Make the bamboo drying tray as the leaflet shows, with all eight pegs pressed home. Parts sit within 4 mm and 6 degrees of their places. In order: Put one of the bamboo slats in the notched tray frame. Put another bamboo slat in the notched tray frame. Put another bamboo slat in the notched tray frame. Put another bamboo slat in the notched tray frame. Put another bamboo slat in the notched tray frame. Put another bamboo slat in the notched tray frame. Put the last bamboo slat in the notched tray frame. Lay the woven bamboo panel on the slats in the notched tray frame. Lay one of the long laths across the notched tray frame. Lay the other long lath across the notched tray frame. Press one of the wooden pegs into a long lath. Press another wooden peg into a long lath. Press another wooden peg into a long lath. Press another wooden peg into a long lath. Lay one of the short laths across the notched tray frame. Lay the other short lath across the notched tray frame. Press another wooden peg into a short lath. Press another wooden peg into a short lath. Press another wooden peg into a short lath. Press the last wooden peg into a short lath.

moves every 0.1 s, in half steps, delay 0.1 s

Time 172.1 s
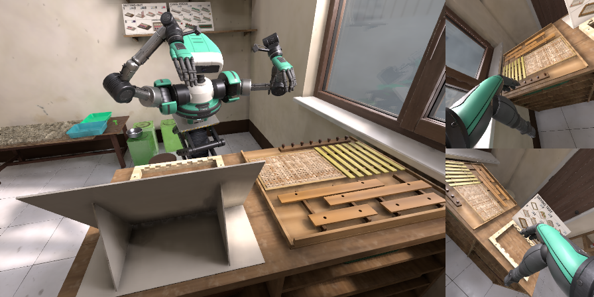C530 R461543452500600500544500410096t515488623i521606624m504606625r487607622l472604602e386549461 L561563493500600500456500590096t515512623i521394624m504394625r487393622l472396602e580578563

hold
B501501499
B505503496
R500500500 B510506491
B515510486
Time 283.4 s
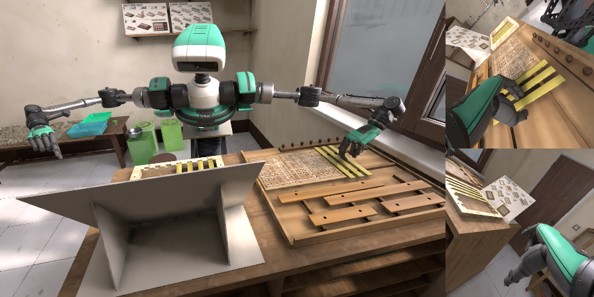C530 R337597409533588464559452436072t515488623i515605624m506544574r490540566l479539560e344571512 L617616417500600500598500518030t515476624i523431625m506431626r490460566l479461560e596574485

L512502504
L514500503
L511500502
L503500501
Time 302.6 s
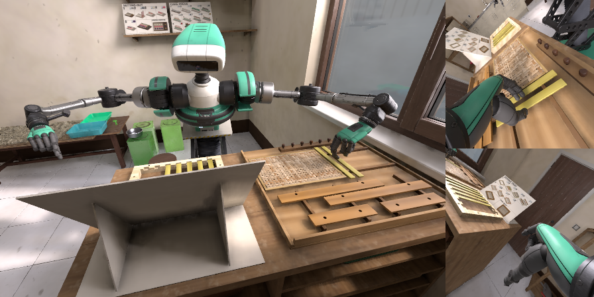C530 R337597409533588464559452436072t515488623i515605624m506544574r490540566l479539560e344571512 L607612415501600500599499517025t514473624i524433625m506433626r490460566l479460559e597574489

hold
hold
hold
hold
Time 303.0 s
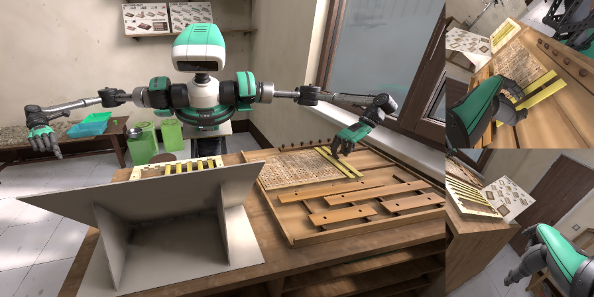C530 R337597409533588464559452436072t515488623i515605624m506544574r490540566l479539560e344571512 L607613415501600500599499517025t514473624i524433625m506433626r490460566l479460559e597574489

hold
hold
hold
hold
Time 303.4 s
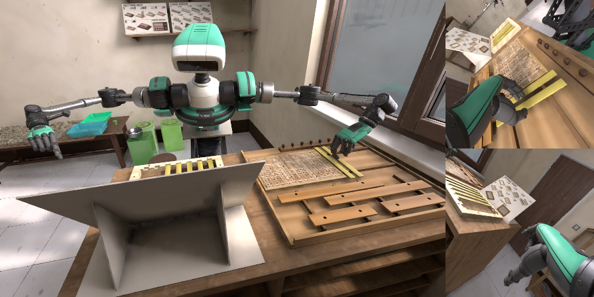C530 R337597409533588464559452436072t515488623i515605624m506544574r490540566l479539560e344571512 L607613415501600500599499517025t514473624i524433625m506433626r490460566l479460559e597574489

hold
hold
hold
hold
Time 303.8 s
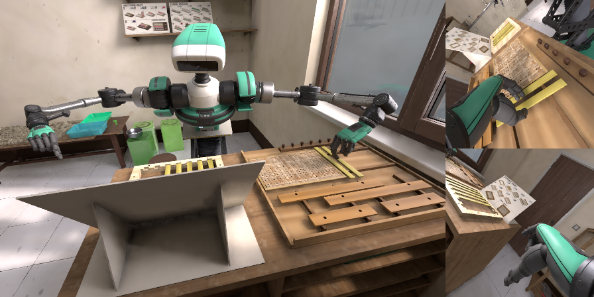C530 R337597409533588464559452436072t515488623i515605624m506544574r490540566l479539560e344571512 L607613415501600500599499517025t514473624i524433625m506433626r490460566l479460559e597574489

hold
hold
hold
hold
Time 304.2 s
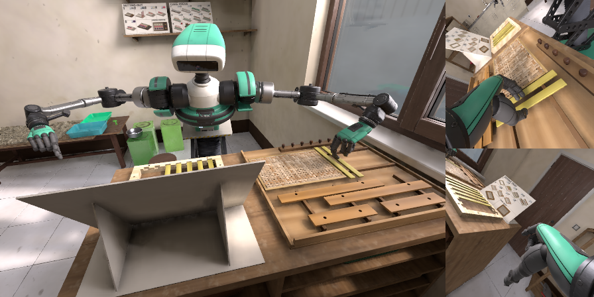C530 R337597409533588464559452436072t515488623i515605624m506544574r490540566l479539560e344571512 L607612415501600500599499517025t514473624i524433625m506433626r490460566l479460559e597574489

hold
hold
hold
L506510500501498502500t501503500i500497500m500498499
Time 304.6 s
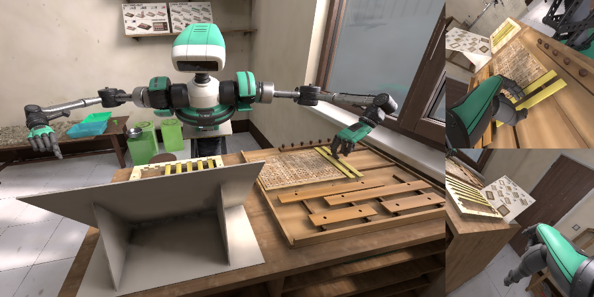C530 R337597409533588464559452436072t515488623i515605624m506544574r490540566l479539560e344571512 L607612415501600500599499517025t514473624i524433625m506433626r490460566l479460559e597574489

L511520500499498503500
L506522500
L504514500m500499500
L507504502
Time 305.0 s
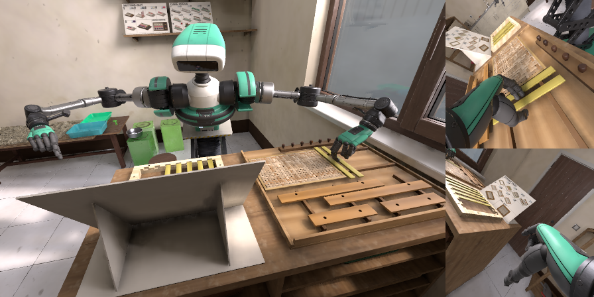C530 R337597409533588464559452436072t515488623i515605624m506544574r490540566l479539560e344571512 L608616415500600500598500518030t515476624i524431625m506431625r490460566l479460559e597575489

L511500502
L514498503
L513500501
L504502500
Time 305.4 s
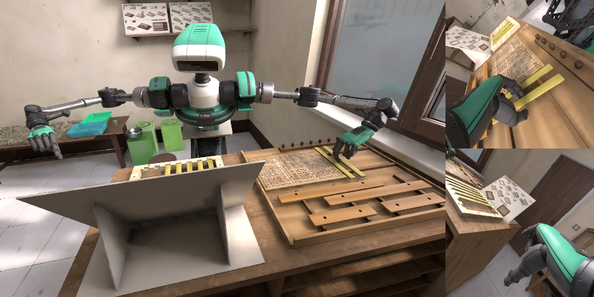C530 R337597409533588464559452436072t515488623i515605624m506544574r490540566l479539560e344571512 L611616416500600500598500518030t515476624i524431625m506431625r490460566l479460559e596575488

L496504500
L494504500
L497504499
L500502500
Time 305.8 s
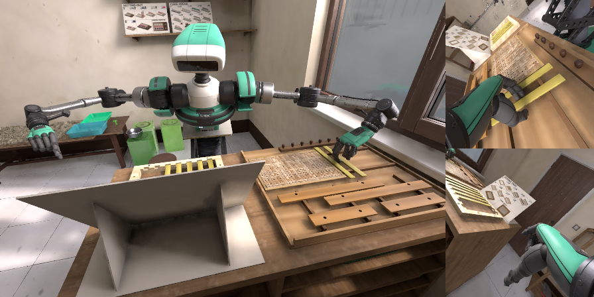C530 R337597409533588464559452436072t515488623i515605624m506544574r490540566l479539560e344571512 L610617416500600500598500518030t515476624i524431625m506431625r490460566l479460559e596575488

hold
hold
hold
hold
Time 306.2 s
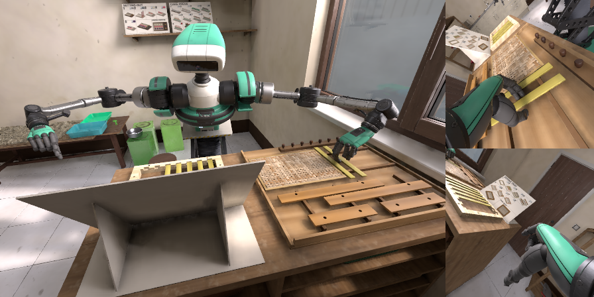C530 R337597409533588464559452436072t515488623i515605624m506544574r490540566l479539560e344571512 L610617415500600500598500518030t515476624i524431625m506431625r490460566l479460559e596575488

hold
hold
Lt500497500i500505500m500504500
Lt500496500
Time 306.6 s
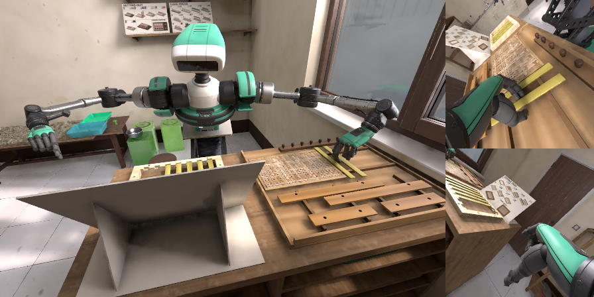C530 R337597409533588464559452436072t515488623i515605624m506544574r490540566l479539560e344571512 L610617415500600500598500518030t515476624i524431625m506431625r490460566l479460559e596575488

Li500505500m500505500
Lt500497500i500505500m500505500
Lt500497500
Li500502500
